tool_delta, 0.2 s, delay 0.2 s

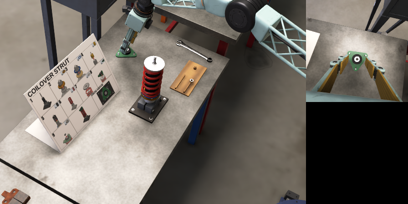R 8 1458 1548, -23 97 11, 40 0 91, 72. Camera 1520, 7 77 63, 100 -9 0

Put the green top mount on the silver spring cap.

R493501525500500500500
